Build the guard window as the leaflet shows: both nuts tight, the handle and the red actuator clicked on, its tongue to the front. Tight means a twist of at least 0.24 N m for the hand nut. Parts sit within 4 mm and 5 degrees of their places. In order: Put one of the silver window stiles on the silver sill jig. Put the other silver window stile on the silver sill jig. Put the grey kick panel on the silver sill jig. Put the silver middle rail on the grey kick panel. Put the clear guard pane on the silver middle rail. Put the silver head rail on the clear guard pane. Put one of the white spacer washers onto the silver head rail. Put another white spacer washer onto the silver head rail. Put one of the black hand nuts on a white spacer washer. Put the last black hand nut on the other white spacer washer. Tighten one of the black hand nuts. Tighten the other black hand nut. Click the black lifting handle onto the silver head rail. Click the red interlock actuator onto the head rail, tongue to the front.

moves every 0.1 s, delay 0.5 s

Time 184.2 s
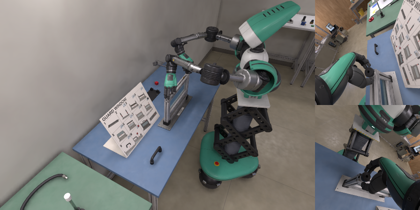C541 R552691568499600500578500438031t515523624i524569625m506569626r490540566l479539559e601645623 L513691496501600500512500599031t515476625i524430625m507430626r490460566l479461560e563628453

R501500500500503500500t501518495i499491498r500500497l501501497 L501499500500503500500t503472490i498514496r500500497l501499497
R500499500500512500500t501518495r500500497l501500498 L501499500500513500500i498515496m500514495r500500497l501500497e503495494
R500499500500524500500t501519495i499490498m500489497l500500498 L501499500500525500500
R501500501500538500500r500500497l500500498 L501499500500538500500r500500497l500500498
R502500501500548500500t502521494i498490497m500488496l500500498e533498532 L502499500500548500500e515495464
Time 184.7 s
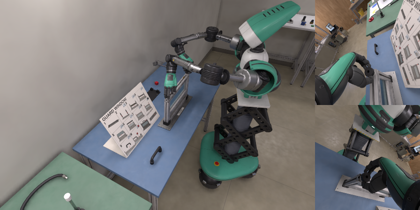C541 R552691568499600500578500438026t515526624i524567625m506568625r490540564l479539557e601645623 L513691496501600500512500599026t515473624i524432625m506432625r490460564l479461558e563628453

R501500501500552500500t503524492i498489496m500487495r500501497l500501498 L502499500500553500500t500474491m500512496r500499497l500499498
R501500501500553501500t504527491i498488496m500486494l500501498 L502499499501554500500e524503453
R501500500500554501500 L501500499501554500500t500475492i498514496r500499498l500499498
R502500500499553501500m500486495r499501498l500501499e537488520 L501500499501554500500t499476492i498513496m500511496
R502500500499551500500 L501500499501552500500t499477492r499499499l500499499
